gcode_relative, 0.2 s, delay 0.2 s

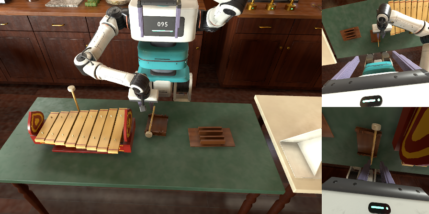R 361 -62 121, -44 3 -90, -4 -100 -2, 34. L 305 -5 481, 0 0 -100, 0 -100 0, 128. Base. Camera 1172 51 871, -74 -4 -68, -6 100 0

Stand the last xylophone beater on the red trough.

T1 G91 G1 X-0.7 Y1.5 Z-2.9 A-0.6 B0.2 C-0.1 S36.3
